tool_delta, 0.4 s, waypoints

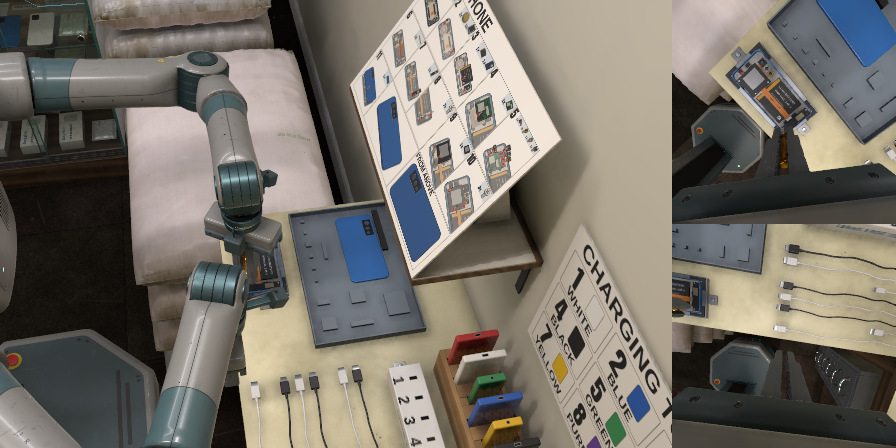R -121 1107 547, 0 100 0, 21 0 -98, 8. L -113 1159 781, 0 100 0, 93 0 -36, 10. Base. Camera 1219, 4 79 62, 100 -5 0

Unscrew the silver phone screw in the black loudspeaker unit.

R500500500500500500501 L499500502500500458490 B500500500
